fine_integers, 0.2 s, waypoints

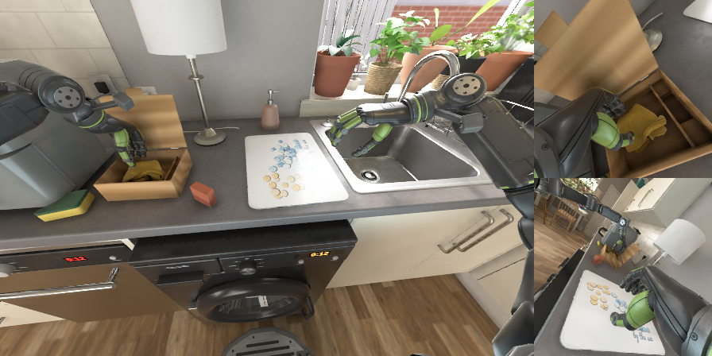R 468 -249 144, 10 45 -89, 19 87 47, 51, tips 15 14 124, 21 80 125, 4 80 125, -13 80 121, -28 83 109. L 568 323 83, -13 0 -99, -99 0 13, 41, tips 15 -19 124, 21 -75 125, 4 -75 126, -13 -75 121, -28 -77 109. Base. Head -6 42. Camera 106 -9 386, 74 -8 -67, -11 -99 0
46788,-24872,14414,3206,29835,7359,5074,1469,1400,12437,2101,7954,12541,384,7995,12541,-1276,8008,12126,-2796,8251,10942,56827,32309,8263,21523,-21605,-1356,4056,1532,-1909,12436,2064,-7455,12526,420,-7475,12561,-1251,-7498,12141,-2794,-7686,10946,0,0,0,-1066,7314

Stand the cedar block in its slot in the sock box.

46759,-24913,14428,3203,29828,7371,5090,1477,1377,12437,2097,7970,12541,391,7946,12535,-1273,8027,12129,-2776,8183,10929,56532,32221,10562,21469,-21740,-1274,4481,1532,-1609,12436,2064,-7755,12526,420,-7775,12561,-1251,-7798,12141,-2794,-7986,10946,0,0,-5,-1072,7314
